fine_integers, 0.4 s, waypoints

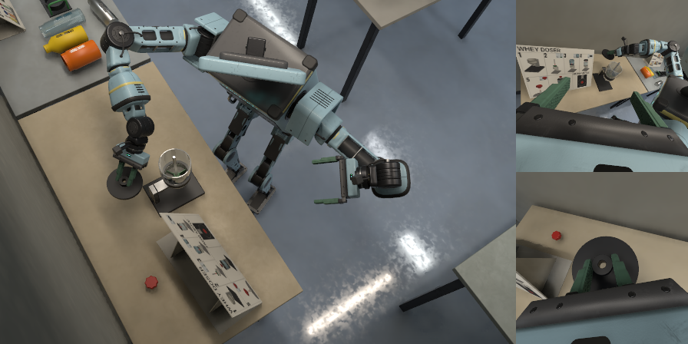R 631 -145 224, 68 14 -72, 21 -98 0, 35. L 335 414 507, 49 -75 -45, -75 -63 22, 110. Base. Camera 978 522 1836, -38 -18 -91, -60 79 9
63141,-14531,22361,-28256,-2946,-11459,3461,33502,41437,50740,21006,-8092,11370,11000,0,0,0

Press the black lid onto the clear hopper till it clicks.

53897,-9581,32926,-27629,-4618,-11215,2211,33486,41451,50757,21006,-8091,11372,11000,3,7,-3
